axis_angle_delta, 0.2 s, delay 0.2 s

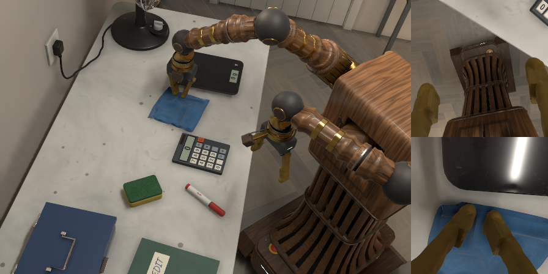R 400 -512 757, 0 0 -100, -57 82 0, 12. L 425 -62 920, 0 0 -100, 0 -100 0, 100. Camera 1096 444 1965, -42 -48 -77, -82 56 10

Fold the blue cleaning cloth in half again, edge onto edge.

right position: -0.2 0.3 -0.1; rotation: 0.47 0.87 0.14 0.1; gripper: 2.3
left position: 0.0 0.0 0.0; rotation: -0.37 -0.93 -0.01 0.1
